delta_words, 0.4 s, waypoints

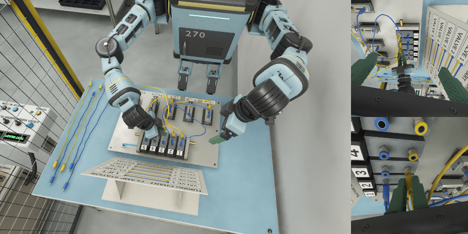R -48 822 412, 49 87 12, -21 -2 98, 11. L 149 565 306, -35 93 14, -40 -1 -92, 110. Base. Camera 911, 1 86 51, 100 -1 0

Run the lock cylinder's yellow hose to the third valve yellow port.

R down 16 tipaway 0 close 11 L near 1 B500500500
